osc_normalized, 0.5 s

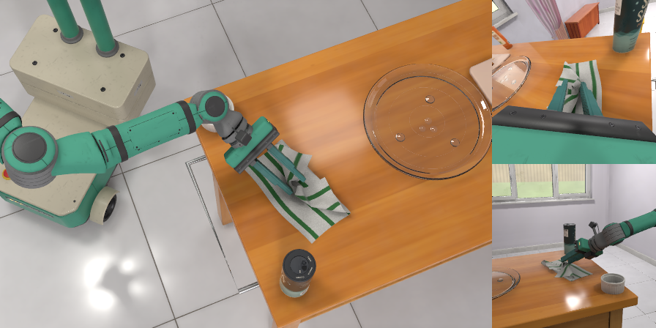R -30 890 46, 13 82 -56, 81 -41 -41, 32. Camera 514 1007 1504, -35 -15 -93, -39 92 0

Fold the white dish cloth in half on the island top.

[-0.140, 0.029, 0.258, -0.161, -0.400, 0.167, 0.50]
